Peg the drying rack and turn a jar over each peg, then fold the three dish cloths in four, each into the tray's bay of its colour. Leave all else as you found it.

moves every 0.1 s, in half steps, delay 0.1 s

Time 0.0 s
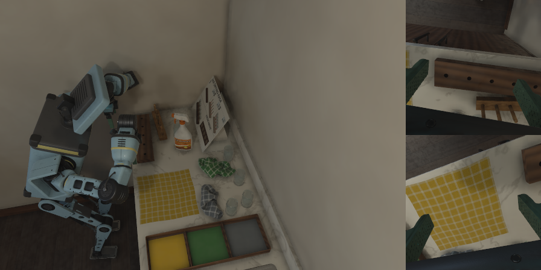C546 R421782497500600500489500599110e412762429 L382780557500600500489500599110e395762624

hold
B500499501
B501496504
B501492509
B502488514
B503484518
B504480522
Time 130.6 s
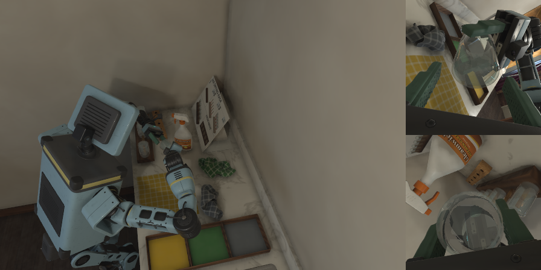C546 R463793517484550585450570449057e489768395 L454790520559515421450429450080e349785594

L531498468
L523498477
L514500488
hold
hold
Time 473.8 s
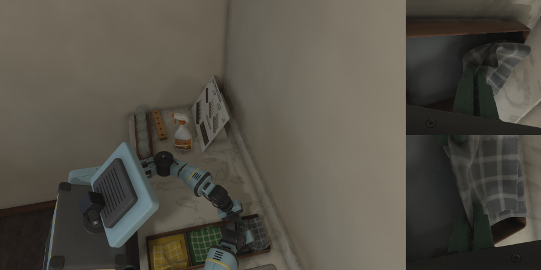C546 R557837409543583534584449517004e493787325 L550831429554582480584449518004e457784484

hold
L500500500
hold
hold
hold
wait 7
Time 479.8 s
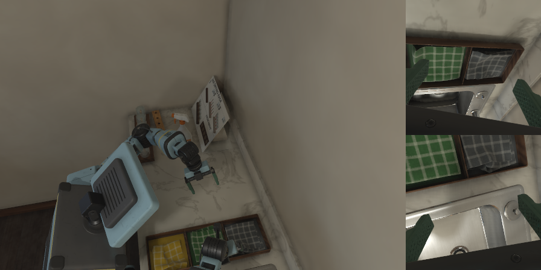C546 R528794376527591531592466520110e484766291 L508791452536590476593469521110e432765513

R496492490
hold
hold
hold
hold
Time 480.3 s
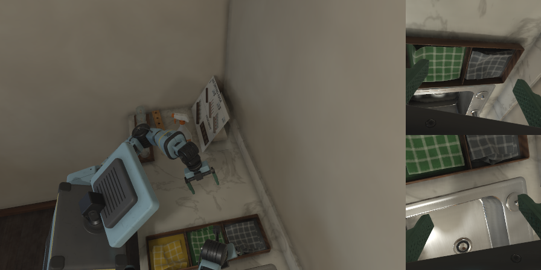C546 R526791371524592530593469521110e482765288 L508791452536590476593469521110e432765513

hold
hold
hold
hold
hold
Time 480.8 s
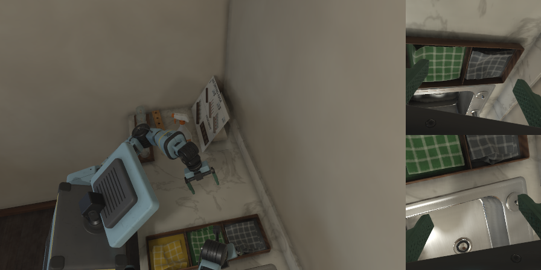C546 R526791371524592530593469521110e482765289 L508791452536590476593469521110e432765513

hold
hold
hold
hold
hold
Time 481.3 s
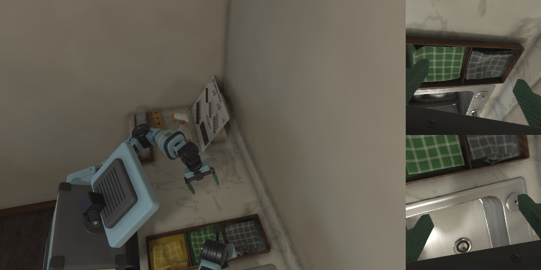C546 R526791371524592530593469521110e482765289 L508791452536590476593469521110e432765513

done
